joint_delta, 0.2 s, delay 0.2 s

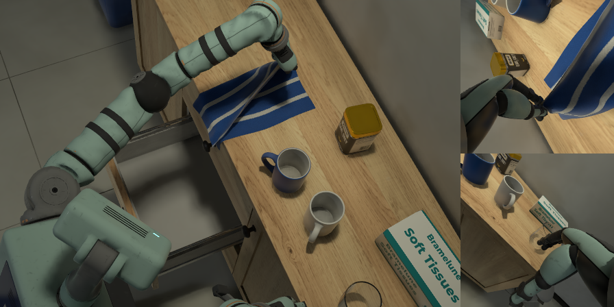R joints 125 83 -68 137 -128 108 -131, 469 -161 951, 0 0 -100, 100 0 0, 81, tips 13 -10 103, 18 89 104, 3 90 105. L joints 100 54 -27 44 99 -108 -47, 761 378 930, 37 44 -82, -30 89 35, 0, tips 12 -38 105, 19 -46 107, 4 -33 103. Torso joints 79. Camera 208 -305 2200, 23 36 -90, 91 -40 8

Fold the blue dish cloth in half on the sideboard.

R499500500500500499500500 L496481490502479517477500t505467480i497526486m501506496
